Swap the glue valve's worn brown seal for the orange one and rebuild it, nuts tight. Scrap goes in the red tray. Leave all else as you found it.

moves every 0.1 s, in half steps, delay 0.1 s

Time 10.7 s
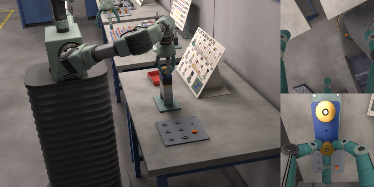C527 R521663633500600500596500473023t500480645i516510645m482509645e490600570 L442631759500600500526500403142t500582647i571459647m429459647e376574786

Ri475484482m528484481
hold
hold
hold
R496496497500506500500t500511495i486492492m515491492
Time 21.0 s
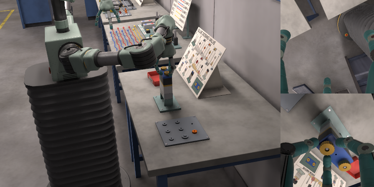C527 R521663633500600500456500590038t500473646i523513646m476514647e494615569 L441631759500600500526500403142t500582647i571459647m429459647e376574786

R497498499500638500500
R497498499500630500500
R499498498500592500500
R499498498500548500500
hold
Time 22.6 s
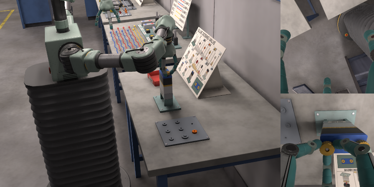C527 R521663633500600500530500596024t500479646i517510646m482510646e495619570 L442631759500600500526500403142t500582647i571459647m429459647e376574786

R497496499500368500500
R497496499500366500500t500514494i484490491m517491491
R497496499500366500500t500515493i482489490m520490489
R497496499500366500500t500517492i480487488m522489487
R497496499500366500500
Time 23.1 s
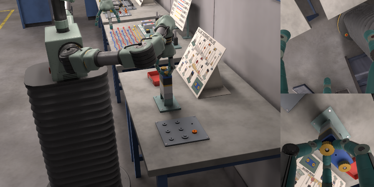C527 R521663633500600499438500578023t500480646i516510645m483509646e494614569 L442631759500600500526500403142t500582647i571459647m429459647e376574786

R497496499502366499500t500517491
R497496499500366500500
R497496499500368500500
R497496499500368500500
R497496499500366500500
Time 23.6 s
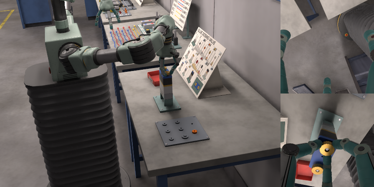C527 R521663633500600499401500489023t500480645i517510645m483510646e493609569 L442631759500600500526500403142t500582647i571459647m429459647e376574786

R497496499500366500500
R497496499500366500500
R497496499501366502500
R497496499500366500500
R497496499500366500500
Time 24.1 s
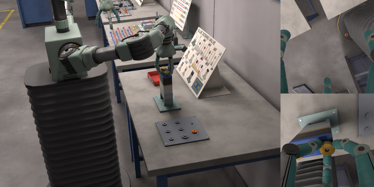C527 R521663633500600500456500410023t500481645i517510645m483510646e492605569 L442631759500600500526500403142t500582647i571459647m429459647e376574786

R497496499500366500500
R497496499500366500500
R497496499500366500500
R497496499500366500500
R497496499501366502500
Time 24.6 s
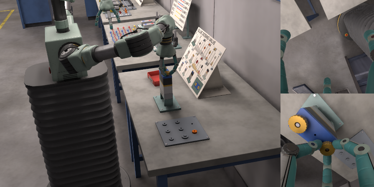C527 R521663633500600500552500415023t500481645i517510645m483510646e491602569 L442631759500600500526500403142t500582647i571459647m429459647e376574786

R497496499501368502500
R497496499500368500500
R497496499500374500500
R497496499500410500500
R497496499500454500500
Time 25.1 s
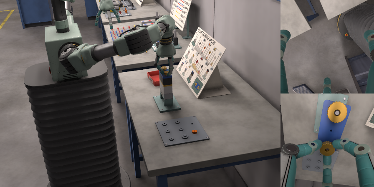C527 R521663633500600500600500497023t500481645i517510645m483510646e490599570 L442631759500600500526500403142t500582647i571459647m429459647e376574786

Rt500514494i483489490m518491490
Rt500510495i486491492m515493492
hold
Rt500508497i489493495m511494495
R497496499500506500500t500503499i496498498m504498498
R497496499500518500500t500499500i501500500m499500500
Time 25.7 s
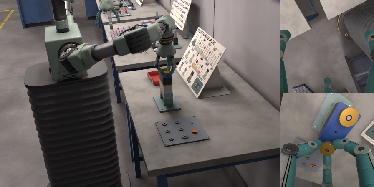C527 R521663633500600500599500517024t500480646i517510646m483510646e490599570 L442631759500600500526500403142t500582647i571459647m429459647e376574786

R497496499500556500500t500498500i502501500m499501500
R497498499500596500500t500497500i502501500m498501500
R497498499500626500500t500497500i502502500m498501500
R496500497500636500500t500498500
R499498498502638499500i502501500m498501500
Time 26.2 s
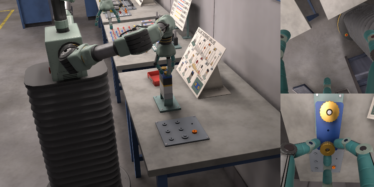C527 R521662633500600500592500460031t500476646i520512646m480512646e490600570 L441631759500600500526500403142t500582647i571459647m429459647e376574786

R498498496500638500500t500499500i502501500m498501500
R499498498500638500500t500498500m498501500
R499498498500638500500i502501500
R497498499500638500500i502501501
R497498499500638500500t500499501
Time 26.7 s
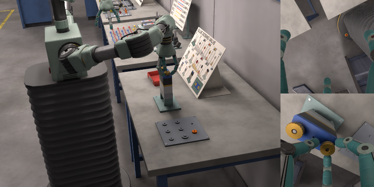C527 R521662633500600500512500401036t500474646i522513646m477513646e491603569 L442631759500600500526500403142t500582647i571459647m429459647e376574786

R497498499500638500500m499500500
R499498498499638498500
R496498497499638498500
R497496499500638500500
R497498499500638500500
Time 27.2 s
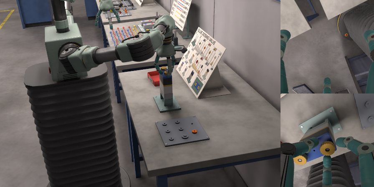C527 R521662633500600500421500439038t500473647i524514647m477513646e492607569 L442631759500600500526500403142t500582647i571459647m429459647e376574786

R499498498500638500500
R499498498500638500500
R499498498500638500500
R497498499500638500500
R497498499500638500500
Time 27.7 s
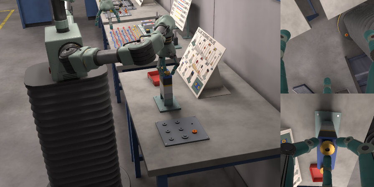C527 R521662633500600500407500538038t500473647i524514647m477513646e493611569 L442631759500600500526500403142t500582647i571459647m429459647e376574786

R497498499500638500500
R497498499500638500500
R497498499500638500500
R497498499500638500500
R497498499500638500500
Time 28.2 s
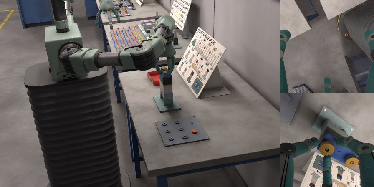C527 R521662633500600500486500599038t500473647i524514647m477513646e494616569 L441631759500600500526500403142t500582647i571459647m429459647e376574786

R499498498500630500500
R499498498500592500500
R499498498500548500500
hold
hold
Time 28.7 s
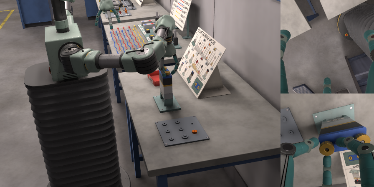C527 R521663633500600500554500584038t500473647i524514647m477513646e495620570 L442631759500600500526500403142t500582647i571459647m429459647e376574786

hold
Rt500505500i496498500m503498500
R496498497500498500500t500506500i495497500m504498500
R496498497500492500500t500506500m504498500
R496498497500484500500i496498500m504498500
R499496498500470500500t500503498i496498498m503498498
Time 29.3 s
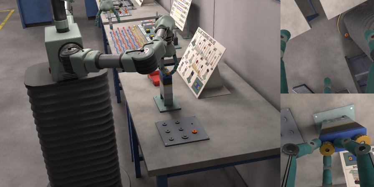C527 R521663633500600500553500585029t500478647i519511647m480512646e495620570 L442631759500600500526500403142t500582647i571459647m429459647e376574786

R499496498500452500500t500509495i489493494m511494494
R500496500500422500500t500512494i487492492m514492492
R497496499502394499500t500512495i486491493
R497496499502374499500t500512495i486491493m514493494
R497496499502368499500t500513494i485490492m515493493
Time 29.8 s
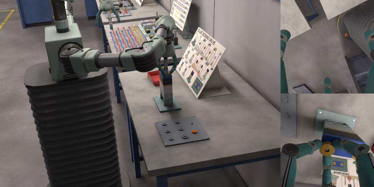C527 R521663633500600500503500600024t500480646i516510645m482509645e495618570 L442631759500600500526500403142t500582647i571459647m429459647e376574786

R498496501500366500500t500515493i483488490m518492491
R498496501500366500500t500517492i481487488m521490489
R498494501500366500500i480487487m522490488
R498496501500366500500i480487487m521490488
R497496499500366500500t500517491
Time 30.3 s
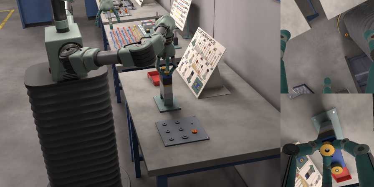C527 R521663633500600500417500556023t500481646i516510645m482510645e494613569 L442631759500600500526500403142t500582647i571459647m429459647e376574786

R497496499500366500500
R497496499502366499500
R496496500502368499500
R496494500500368500500
R496494500500366500500
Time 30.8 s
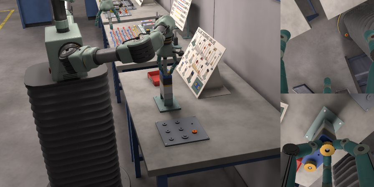C527 R521663633500600500408500461023t500481645i517510645m483510645e492608569 L442631759500600500526500403142t500582647i571459647m429459647e376574786

R497494499500366500500
R497496499500366500500
R497496499500366500500
R496496500500366500500
R497496499500366500500
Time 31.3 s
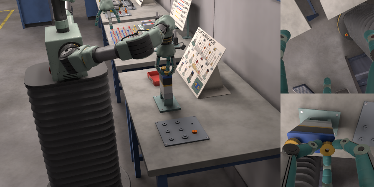C527 R521663633500600500484500401023t500481645i517510645m483510645e492604569 L441631759500600500526500403142t500582647i571459647m429459647e376574786

R497494499500366500500
R497496499500366500500
R497494499500368500500t500517492i480486487
R497496499500368500500
R497496499500366500500
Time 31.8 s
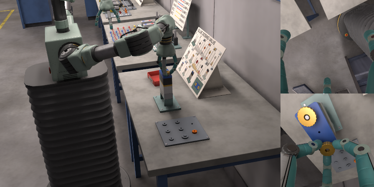C527 R521662633500600500575500434023t500481645i517510645m483510645e491601569 L442631759500600500526500403142t500582647i571459647m429459647e376574786

R497496499500366500500
R497496499500372500500
R497496499500410500500
hold
Rt500514493i483487489m518492490
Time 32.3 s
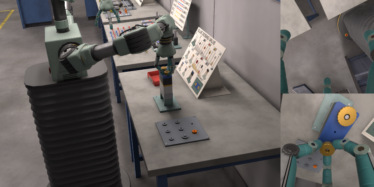C527 R521662633500600500599500515023t500481646i517510645m483510645e490599570 L442631759500600500526500403142t500582647i571459647m429459647e376574786

Rt500511495i487490492m514494493
hold
Rt500509496i490492494m511495495
R497496499500506500500t500503499i496497499m504498499
R497496499500518500500t500499500i501500500m499500500
R499496498500556500500t500498500i502501500m499501500
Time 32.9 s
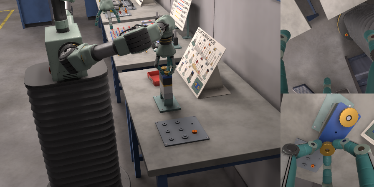C527 R521662633500600500599500516024t500480646i517510646m482511645e490599570 L442631759500600500526500403142t500582647i571459647m429459647e376574786

R499498498500596500500t500497499i502501499m498501499
R499498498500626500500i502502499m498501499
R496498497500636500500t500498500
R497498499500638500500t500498501i502502501m499500501
R496498497500638500500t500497501i502501501m498501501
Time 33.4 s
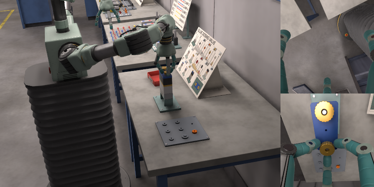C527 R521662633500600500587500451031t500476645i520512645m479512645e490600570 L441631759500600500526500403142t500582647i571459647m429459647e376574786

R499498498500638500500i502501501m498501501
R499498498500638500500
R497498499500638500500
R497498499499638498500i501501500
R496498497499638498500
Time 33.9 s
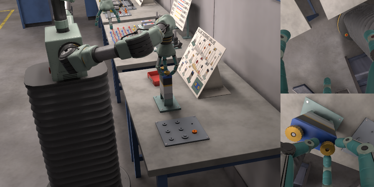C527 R521662633500600500502500400036t500474646i522513646m477513646e491604569 L441631759500600500526500403142t500582647i571459647m429459647e376574786

R499498498499638498500
R496498497500638500500
R499498498500638500500
R497498499500638500500
R499498498500638500500
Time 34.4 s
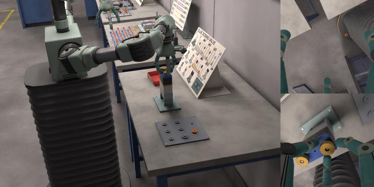C527 R521662633500600500415500448037t500474646i523514646m477513646e492607569 L441631759500600500526500403142t500582647i571459647m429459647e376574786

R497498499500638500500
R497498499500638500500e505512504
R497498499499638498500
R497498499499638498500
R497496499500638500500
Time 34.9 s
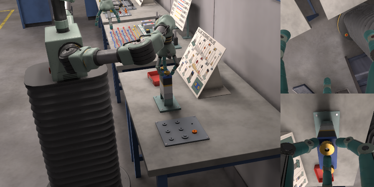C527 R521662633500600500412500547037t500474646i523514646m477513646e493611569 L442631759500600500526500403142t500582647i571459647m429459647e376574786

R499496498500638500500
R499498498500638500500
R499498498500638500500
R497500499500638500500
R497498499500630500500
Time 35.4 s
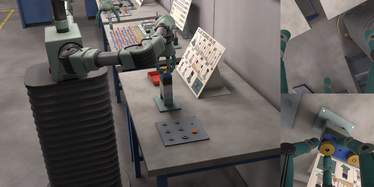C527 R521662633500600500496500600037t500474646i523514646m477513646e494615569 L442631759500600500526500403142t500582647i571459647m429459647e376574786

R497498499500592500500
R497498499500548500500
hold
hold
hold
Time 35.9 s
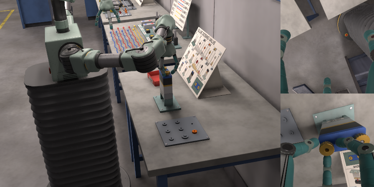C527 R521662633499600500555501584037t500474646i523514646m477513646e495619570 L442631759500600500526500403142t500582647i571459647m429459647e376574786

Rt500503500i497498500m502499500
R499496498500498500500t500504500m503498500
R499496498502492499500t500504500i497498500
R499496498502484499500t500504500i497498500m503498500
R498498496500470500500i497498500m503498500
R499498498500452500500t500504498i495497498m505497498
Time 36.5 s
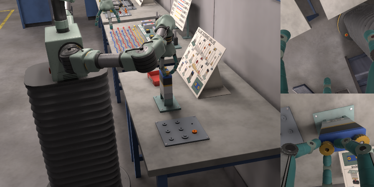C527 R521662633500600500550500587029t500478647i519511646m480511646e495619570 L441631759500600500526500403142t500582647i571459647m429459647e376574786

R497498499500422500500t500511495i487492493m513493493
R497498499500394500500t500515492i481488488m519489489
R497496499500374500500t500515493i483489490m519491490
R497496499500368500500i483489490
R497496499502366499500t500515493i482488489m520491489
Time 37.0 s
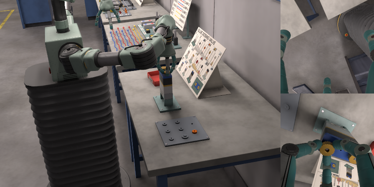C527 R521662633499600500483500599023t500480645i516510645m482509645e494615569 L442631759500600500526500403142t500582647i571459647m429459647e376574786

R497496499502366499500t500516492i481487488m520490488
R497496499502366499500
R497496499500366500500
R497496499500366500500
R497496499500366500500
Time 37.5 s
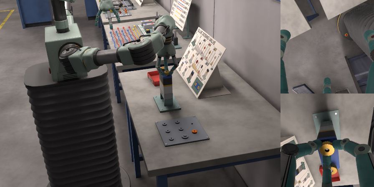C527 R521662633500600500408500539023t500480645i516510645m483509645e493610569 L442631759500600500526500403142t500582647i571459647m429459647e376574786

R497496499500368500500
R497496499500368500500
R497496499500366500500
R497496499502366499500
R497496499502366499500
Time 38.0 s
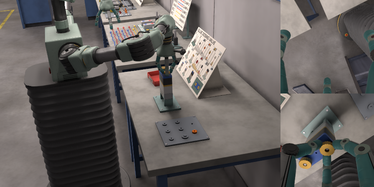C527 R521662633500600500418500443023t500480645i517510645m483509645e492606569 L442631759500600500526500403142t500582647i571459647m429459647e376574786

R497496499500366500500
R497496499500366500500
R497496499500366500500
R497496499500366500500
R497496499500366500500
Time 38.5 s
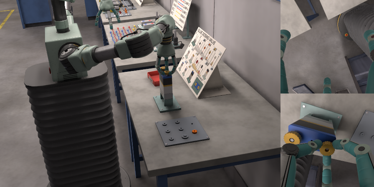C527 R521662633500600500504500400023t500480645i517510645m483509645e491603569 L442631759500600500526500403142t500582647i571459647m429459647e376574786

R497496499500366500500i482487488m520491489
R497496499500368500500
R497496499500366500500
R497496499500366500500
R497496499500366500500
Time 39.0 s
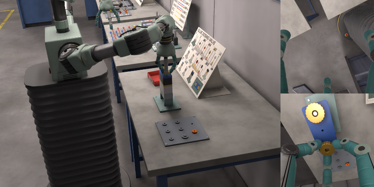C527 R521662633500600500587500450023t500480645i517509645m483510645e490600570 L441631759500600500526500403142t500582647i571459647m429459647e376574786

R497496499500374500500
R497496499500412500500
R497492499500454500500
R497486499
R497478499
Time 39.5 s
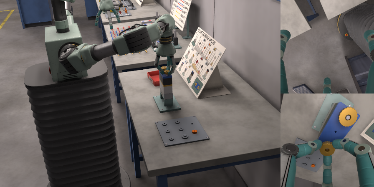C527 R521662633500600500598500517023t500480645i517509645m483510645e490598570 L442631759500600500526500403142t500582647i571459647m429459647e376574786

R497472499
R497470499i480488488m519489489
R499472498
R499476498
hold
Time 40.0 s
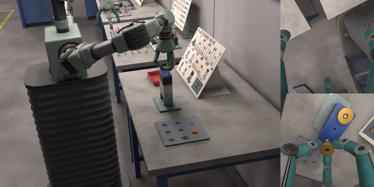C527 R521656633500600500598500518023t500480645i517510645m483510645e489595570 L441631759500600500526500403142t500582647i571459647m429459647e376574786

hold
hold
R490496499500510500500
R480496497500524500500
R464496497500550500500
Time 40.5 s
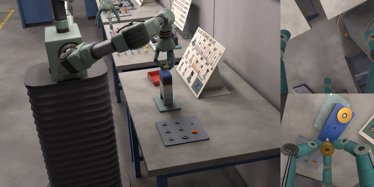C527 R520655633500600500599500515023t500480645i517510645m483510645e488594570 L442631759500600500526500403142t500582647i571459647m429459647e376574786

R450498496500576500500
R438498495500602500500
R434498495500622500500
R434500495500632500500
R435504497500636500500
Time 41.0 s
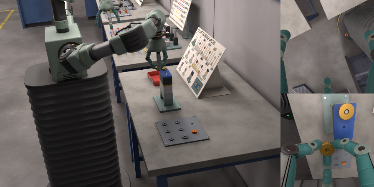C527 R509655633500600500587500450023t500480645i517510645m483510645e487596566 L441631759500600500526500403142t500582647i571459647m429459647e376574786

R436512496500638500500
R441518496501638502500
R445524496501636502500e503522489
R451532497500634500500e507526492
R455542497500634500500
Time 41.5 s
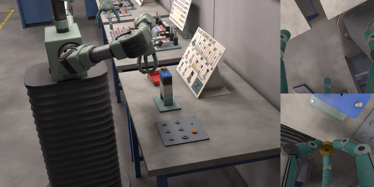C527 R496659632500600500503500400023t500480645i517510645m483510645e487600563 L442631759500600500526500403142t500582647i571459647m429459647e376574786

R462554498500634500500
R471570498500624500500
R480586497500606500500
R487606498500572500500
R492620498
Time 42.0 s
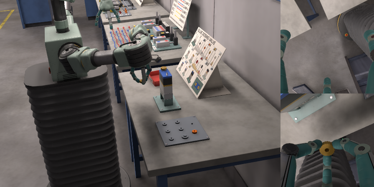C527 R490674632500600500422500437023t500480645i517510645m483510645e489610562 L441631759500600500526500403142t500582647i571459647m429459647e376574786

R496630497
R497628499
R497612499i480488488m519488489
R497590499
R497562499
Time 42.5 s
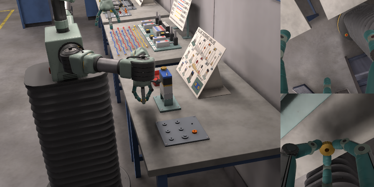C527 R489701632500600500417499445023t500480645i517510645m483509645e493628563 L442631759500600500526500403142t500582647i571459647m429459647e376574786

R497538499
R499518498
R499506498
hold
hold
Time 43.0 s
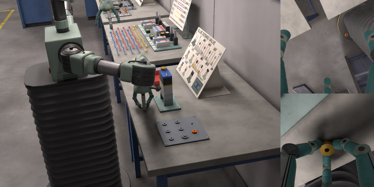C527 R489708632500600500417500444023t500480645i517510645m483509645e493633564 L441631759500600500526500403142t500582647i571459647m429459647e376574786

hold
Rt500509496i489493494m511494495
R497494499t500501500i499499500m501499500
R497486499t500499500i501501500m499501500
R497474499500504500500t500498500i502501500m498501500e502476499
R499452498500514500500t500497499i503501499m497501499e501470497
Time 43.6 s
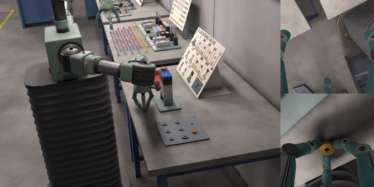C527 R489707632500600500417500444027t500478646i518511646m481510645e493633564 L442631759500600500526500403142t500582647i571459647m429459647e376574786

R499428498500532500500t500493500i506503500m495503500e497458495
R500406500500558500500t500493501i507504501m494504501
R498390501500584500500
R500380500500606500500t500497501m497503501
R503378501500618500500i502501501
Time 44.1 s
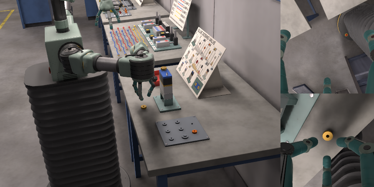C527 R489690632500600500402500479042t500471646i525515646m475514646e492625563 L441631759500600500526500403142t500582647i571459647m429459647e376574786

R506380503500624500500
R511386508500626500500
R522390515500628500500
R535398522498628501500
R552414533499626503500
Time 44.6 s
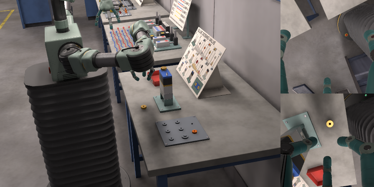C527 R492665634501600500426500567045t500470647i527515647m474515646e491615564 L441631759500600500526500403142t500582647i571459647m429459647e376574786

R569436542500622500500
R583464552500618500500
R591486557500612500500
R586504553500596500500
R572514545499578498500
